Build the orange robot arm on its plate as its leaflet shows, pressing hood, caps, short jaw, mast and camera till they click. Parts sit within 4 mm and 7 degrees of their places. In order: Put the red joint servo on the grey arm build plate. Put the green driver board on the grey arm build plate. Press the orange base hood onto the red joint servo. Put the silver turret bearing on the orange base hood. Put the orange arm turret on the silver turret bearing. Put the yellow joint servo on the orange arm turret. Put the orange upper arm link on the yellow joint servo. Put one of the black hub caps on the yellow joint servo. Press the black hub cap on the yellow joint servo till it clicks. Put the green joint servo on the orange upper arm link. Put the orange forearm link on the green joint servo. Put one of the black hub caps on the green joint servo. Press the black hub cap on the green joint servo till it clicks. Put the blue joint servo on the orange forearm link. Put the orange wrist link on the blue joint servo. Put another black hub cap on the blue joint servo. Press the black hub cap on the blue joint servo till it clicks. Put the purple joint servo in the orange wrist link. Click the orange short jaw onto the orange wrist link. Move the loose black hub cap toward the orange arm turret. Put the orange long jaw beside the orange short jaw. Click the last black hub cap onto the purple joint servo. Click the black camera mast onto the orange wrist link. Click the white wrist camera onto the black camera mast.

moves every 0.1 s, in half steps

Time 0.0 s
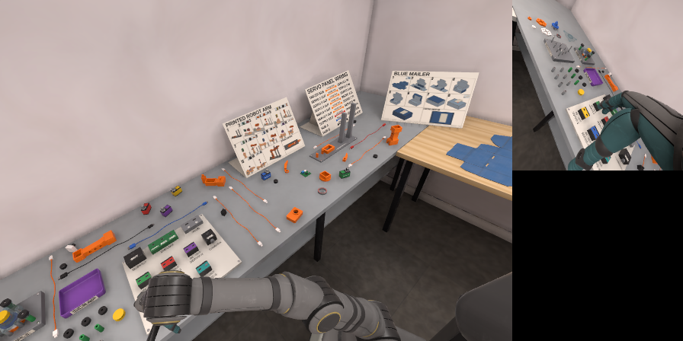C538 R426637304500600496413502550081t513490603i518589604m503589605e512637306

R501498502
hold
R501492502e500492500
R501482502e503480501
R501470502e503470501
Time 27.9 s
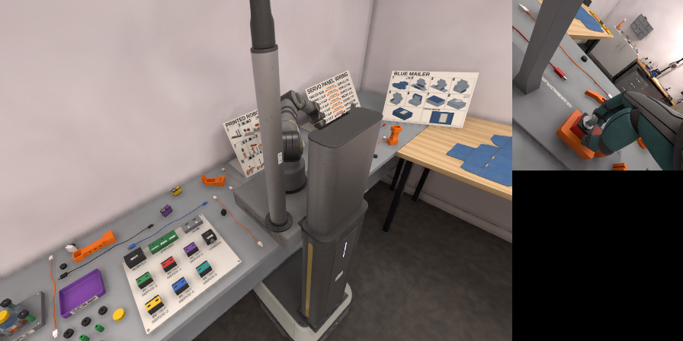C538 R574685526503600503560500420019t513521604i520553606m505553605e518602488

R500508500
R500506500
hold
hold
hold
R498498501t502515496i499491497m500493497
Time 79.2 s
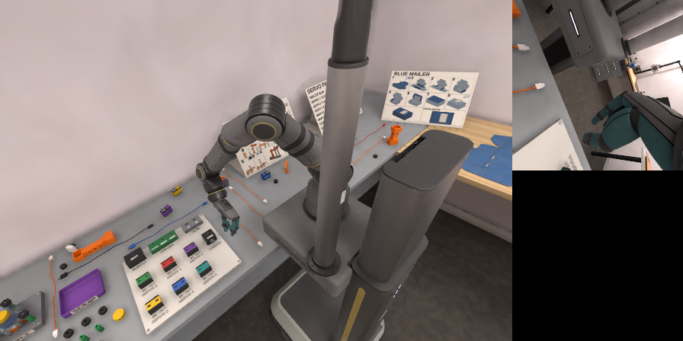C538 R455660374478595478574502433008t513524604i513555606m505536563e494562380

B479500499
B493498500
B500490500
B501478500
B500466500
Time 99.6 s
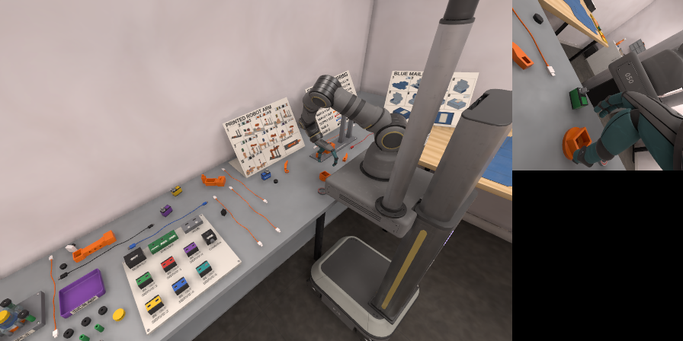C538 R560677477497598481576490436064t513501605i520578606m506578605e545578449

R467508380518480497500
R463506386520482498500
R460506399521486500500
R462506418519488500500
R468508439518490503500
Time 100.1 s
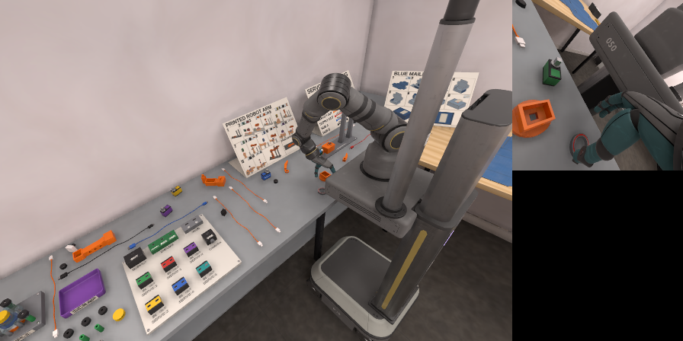C538 R552679453501600497584498445064t513501605i520578606m506578605e546570427

R477510459515492502500
R487506479509496501500
hold
hold
hold
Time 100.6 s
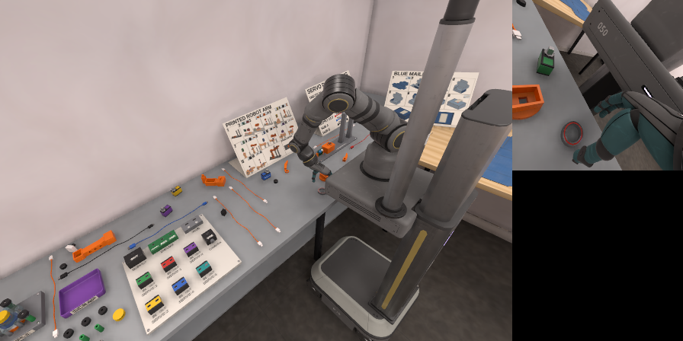C538 R548681448500600504586502449064t513501605i520578606m506578605e548570422

hold
hold
R501500504
hold
R501500504
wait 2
R503526503500498500500
R508552506
R506562506
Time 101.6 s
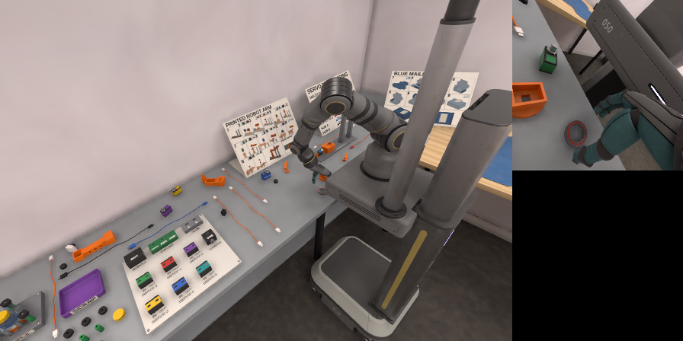C538 R549685448500600504586502449064t513501605i520578606m506578605e545573422

R504550505
R503536503501500502500
R503528501
R503516501
hold
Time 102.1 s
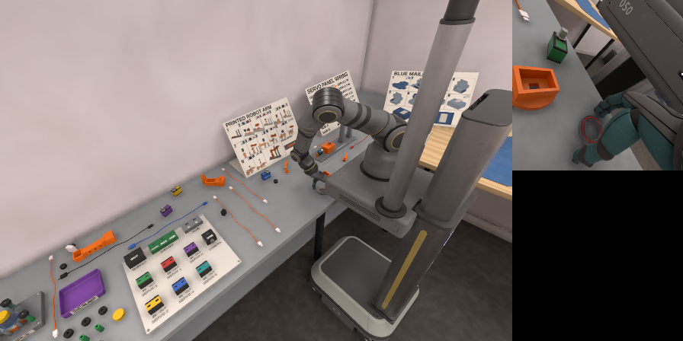C538 R550693449500600504586502449064t513501605i520578606m506577605e541579424

hold
R499502503t500503500i500498500m500497501
R499498503t500505500i500496500m500495501
hold
Rt500505500i500496500m500495500
Rt500505500i500496500m500495500
Ri500496500m500495500
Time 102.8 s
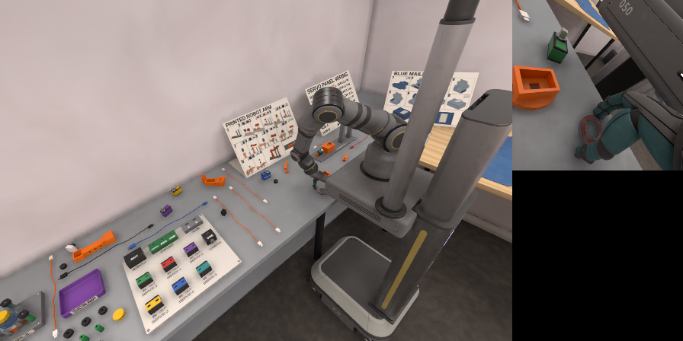C538 R549693449500600504586502449053t513507605i520572606m506573605e541579424

Rt500504500i500496500m500495500
Rt500504500i500495500m500495500
Rt500504500m500495500
Rt500504500i500495500m500495500
Rt500504500i500495500m500495500
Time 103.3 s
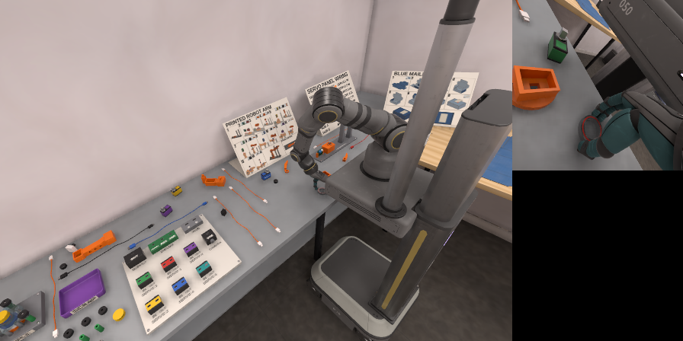C538 R549693449499600504586503449041t513512605i520566606m506567605e541579424

Rt500504500i500494500m500495500
Rt500499500i500499500m500495500
Rt500501500i500499500m500499500
Rt500509499i500495499m500497499
Rt501518497i499492498m500494498
Rt501516497
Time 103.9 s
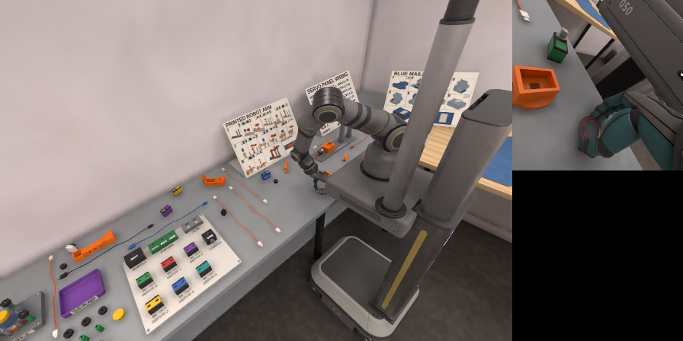C538 R549693449499600504586503449037t513514605i520563606m506563605e541579424

R500496500t501516497i499491498m499493498
R500486500t501515497
R502470506
R506456527499494498500
R512446553497490499500
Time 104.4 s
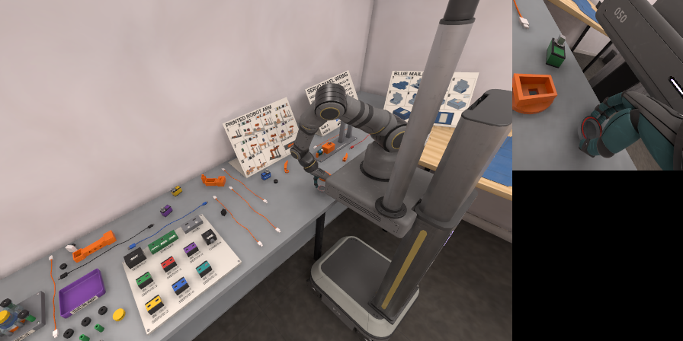C538 R550689450499600504587503450035t513515604i520562605m505563605e543575424

R517446583497488497500
R521448602497488497500t502517496i499490498m500492498
R520452613497486497500t502519496i499489498m500491498
R522454617497486499500t502521495i498488498m500490497
R525460620499490498500
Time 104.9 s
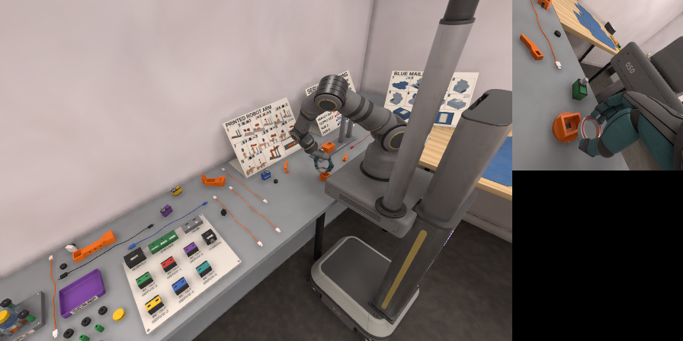C538 R554677472501600501591500459035t513515604i521562605m505562605e545573432

R530464623500492500500
R538472624502494499500
R542480623503494501500
R548490621
R552496620
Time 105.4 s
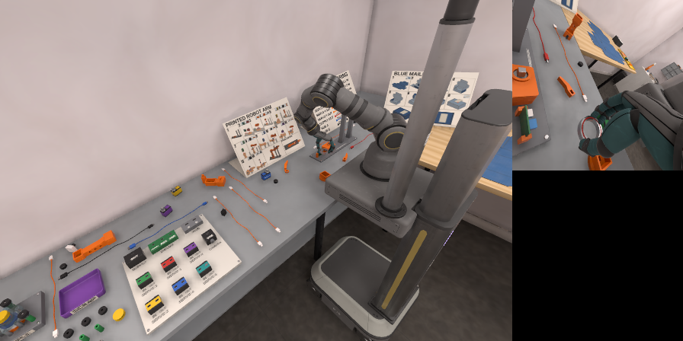C538 R562671499501600501593500463035t513515604i520562605m505562605e545576447

R554504619503500501500
R554512615
R551520604503502503500
R544524589
R533528565503502503500
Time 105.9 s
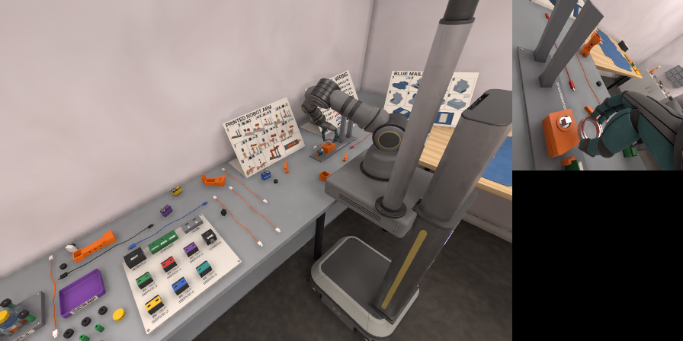C538 R573673522500600502593501463035t513515604i520562605m505562605e549586465

R521528542
R510520520
Rt501518496i499490498m501492498
Rt500515497i499491498m501494498
R500500500502500499500
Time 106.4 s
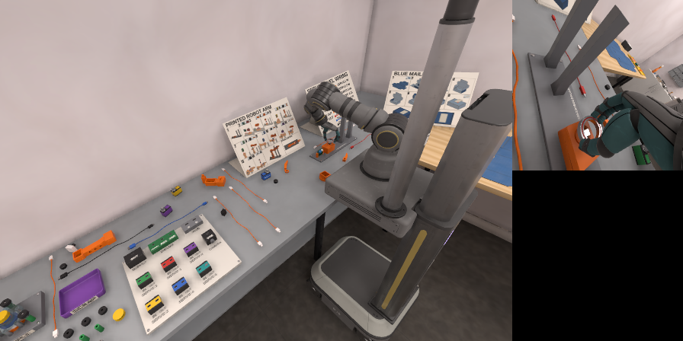C538 R577678529499600503593502462035t513515604i520562605m505562605e551591470

hold
Rt501515497
hold
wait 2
R499498498
hold
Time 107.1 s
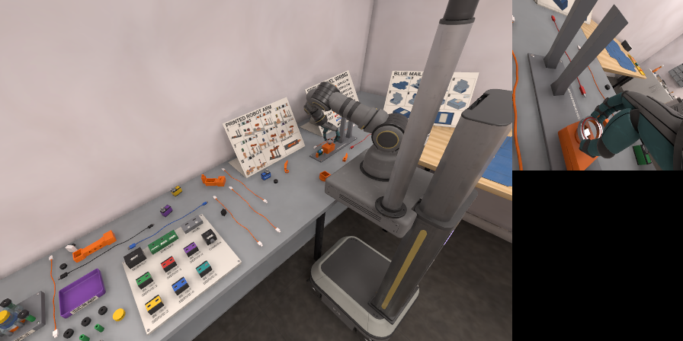C538 R577678529499600504593502462035t512515604i520562605m506563605e550591470

hold
Rt503515498m500494499
hold
hold
R500502500
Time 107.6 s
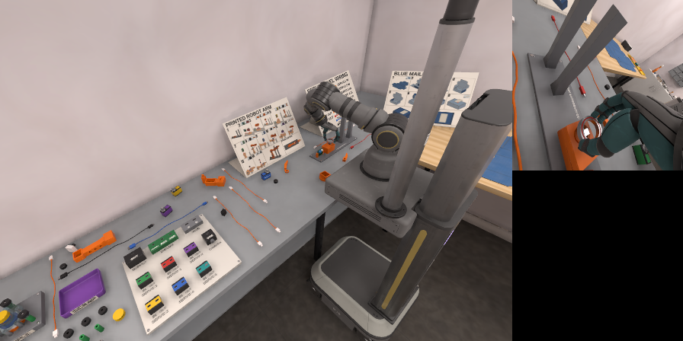C538 R577678529499600504593502462035t513514605i520562605m506562605e550591470

R500506500
R500508500502500499500
R499510503
R499510503
R499510503
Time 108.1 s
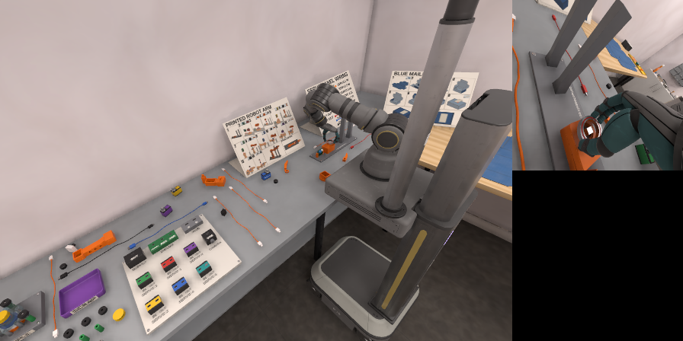C538 R577680529500600505593502462035t513514605i520562605m506562605e550592470

R500508500502500499500
hold
Rt501516497
R500502500
R500504500
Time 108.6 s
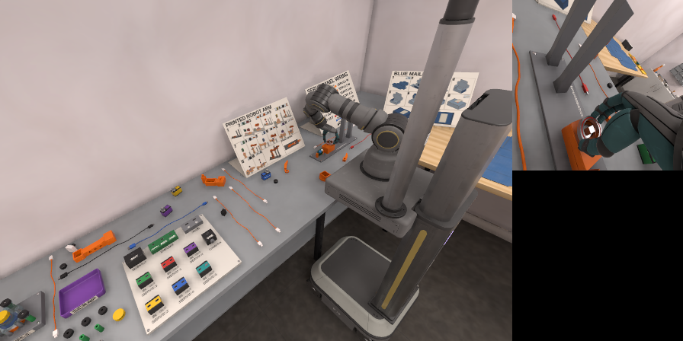C538 R576681529500600506593502462035t513514605i520562605m506562605e550592470

R500506500
R503506501
R503506501
R501506502
R500504500
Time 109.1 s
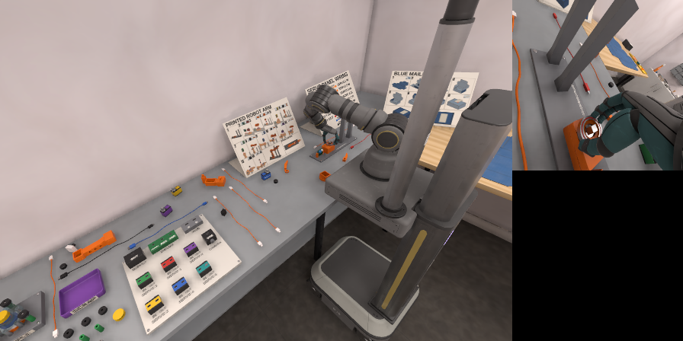C538 R577682529500600505593502462035t513514605i520562605m506562605e550593470

R500504500
Rt501517496m499493498
Rt501519496i499490498
Rt501521495i499489498m500491498
Rt502522495m500491498
hold
R501500502
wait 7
Rt501515497i499492498m500494498
R500502500t500504500i500498500m500498500
R502502499t500499500i500501500m500501500
Rt500499500i500501500m500501500
Rt500499500i500502500m500502500
R500502500t500498500i500503500m500503500
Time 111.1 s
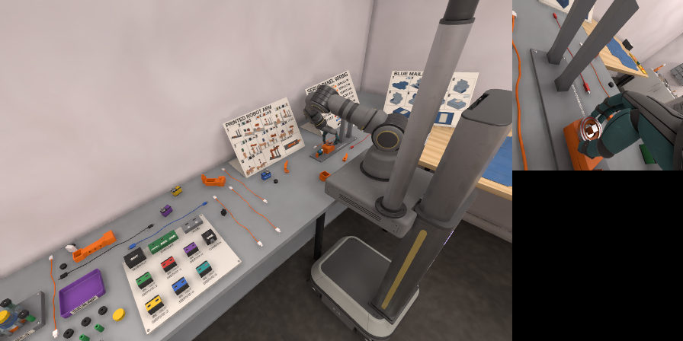C538 R577682529500600506593502462039t513512605i520564605m505564605e550593470

Rt500495500i500508500m500507500
Rt500492500i500511500m500509500
Rt500495500i500512500
Ri500505500m500503500
Ri500499500
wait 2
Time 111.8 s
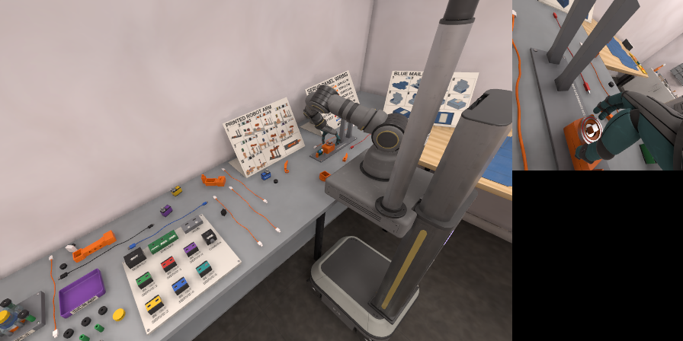C538 R576683529500600506593502462054t512506605i520573605m505573605e550594470

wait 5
R500496500
R500484500
R499468498
R499458498
R499458498
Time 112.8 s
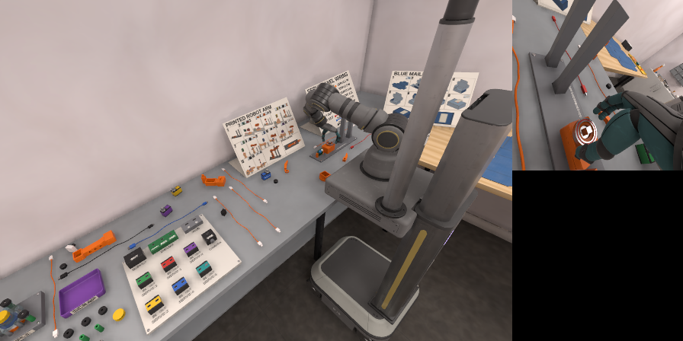C538 R576679529500600506593502462054t512506605i520573605m505573605e550591469

R500472500
hold
hold
hold
R499496496499502503500t500499500i500501500m500502500
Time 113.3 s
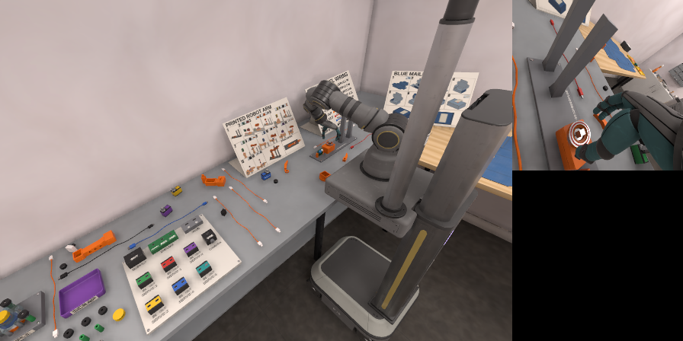C538 R576675529500600505593502462054t512506605i520573605m505573605e550589468

R487482473494512508500t500495500i500505500m500506500
R475470445490522516500
R466476418487530519500
R464494404485532519500m500501500
R468514397485532519500
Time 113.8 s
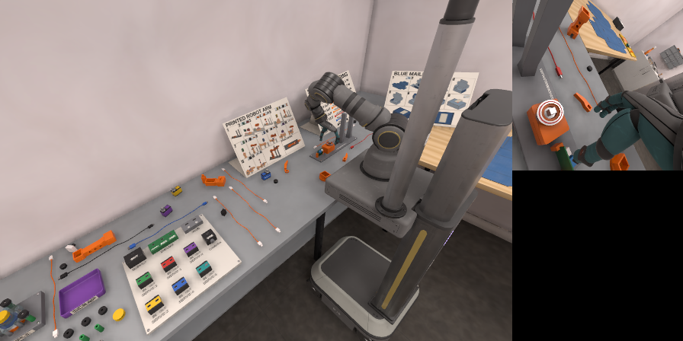C538 R569671514488599499583509446064t512501605i520578606m505578605e551581464

R472526396483532518500
R478534396482534516500
R481538397481534514500
R482532395480534510500
R482520395480532508500
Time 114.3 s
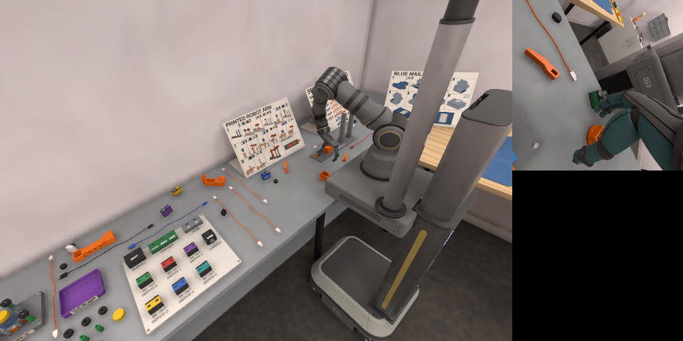C538 R564678492477597492567510427064t512501605i520578606m505578605e552575460

R482506403483528505500
R483498417484524503500
R485494440488520502500
R489496457490516501500
R493496477494510500500
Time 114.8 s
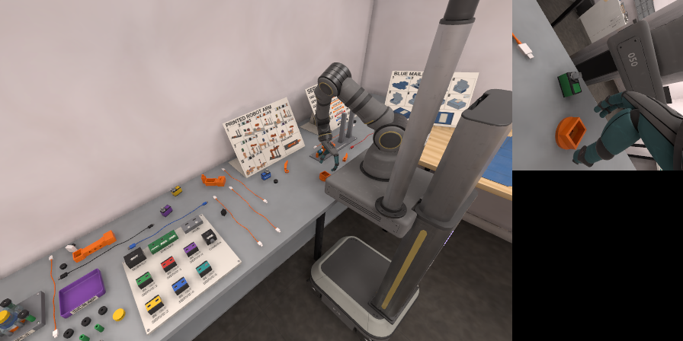C538 R560678474472595486551503414064t512501605i520578606m505578605e553571456

hold
hold
R501500502
hold
R501504502
R498526501
